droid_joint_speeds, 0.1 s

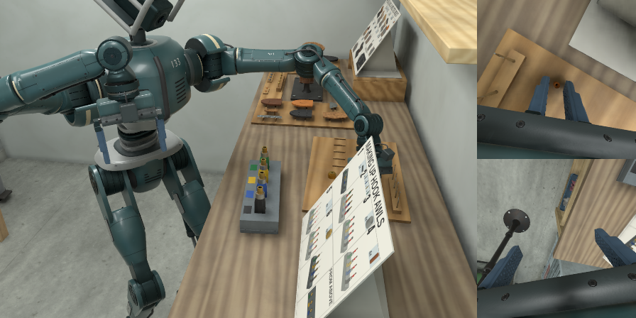R joints 115 50 -86 107 -75 103 -106, 428 -217 1115, 14 0 -99, 26 97 4, 110. L joints 97 46 -122 63 118 -46 155, 628 358 854, 35 -21 -91, -52 -85 0, 22. Torso joints 359. Base. Camera 1251 -540 1565, -71 51 -48, 59 80 -2

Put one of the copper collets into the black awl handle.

[0.00, 0.00, 0.00, 0.00, 0.00, 0.00, 0.00, 0.00, 0.00, 0.00, 0.00, 0.00, 0.00, 0.00, 0.00, 1.00, 0.000, 0.000, 0.000, 0.00]
